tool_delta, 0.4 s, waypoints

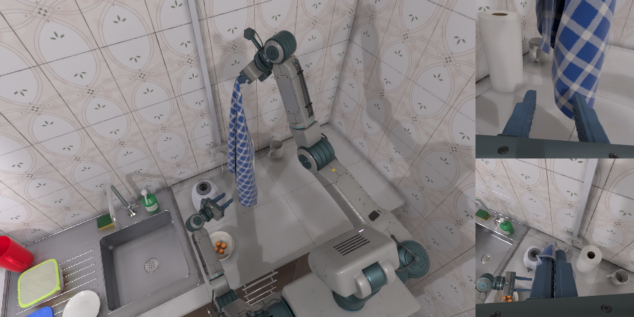R -28 553 794, -54 73 41, 58 -3 81, 2. L -145 1166 699, 64 24 73, 75 0 -66, 40. Camera 2236, -6 77 63, 100 8 0

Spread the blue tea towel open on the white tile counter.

R500500500500500500498 L500500500
